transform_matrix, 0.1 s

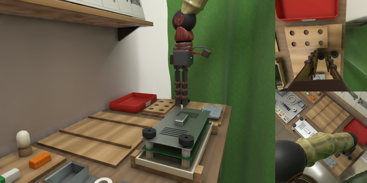R 416 -428 861, -1 0 -100, -62 -78 0, 25. Camera 705 248 1056, -16 -96 -22, -98 18 -3
matrix: 0.782 -0.623 -0.007 0.416 -0.623 -0.782 0.001 -0.428 -0.006 0.003 -1.000 0.861; gripper: 0.025

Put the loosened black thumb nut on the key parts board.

matrix: 0.782 -0.623 -0.008 0.416 -0.623 -0.782 0.002 -0.428 -0.007 0.003 -1.000 0.859; gripper: 0.022
